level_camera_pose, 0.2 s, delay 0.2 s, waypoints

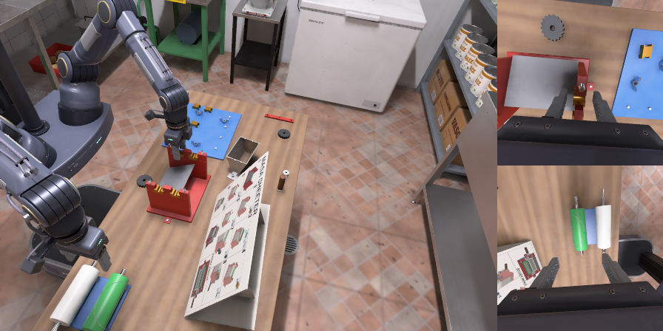R -298 700 333, 0 100 0, -97 0 25, 75. L -173 817 802, 0 100 0, 23 0 97, 44. Base. Camera 933, 6 73 68, 100 -8 0
R425675333500600500403500525075 L457704450500600500523500597044 B500500500

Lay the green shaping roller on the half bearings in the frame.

R425680332501600500403501525070 L457694450501600500523500597044
